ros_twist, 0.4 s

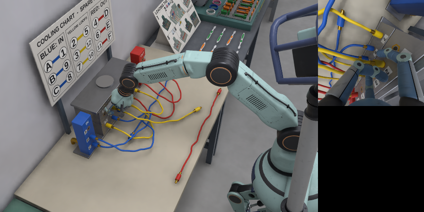R 672 94 974, 36 -2 -93, 93 -6 36, 33, tips 0 28 102, 23 10 142, -19 3 144. Base. Camera 89 896 2014, 30 -63 -72, -91 -42 -1

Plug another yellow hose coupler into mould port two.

twist: {linear: {x: -0.021, y: -0.011, z: 0.019}, angular: {x: 0.00, y: 0.00, z: 0.00}}
gripper: {position: 0.017}
thumb: {thumb_x: 0.000, thumb_y: -0.058, thumb_z: 0.050}
index: {index_x: -0.021, index_y: -0.003, index_z: -0.024}
middle: {middle_x: 0.009, middle_y: 0.016, middle_z: -0.036}
cmd_vel: {linear: {x: 0.000, y: 0.000}, angular: {z: 0.000}}
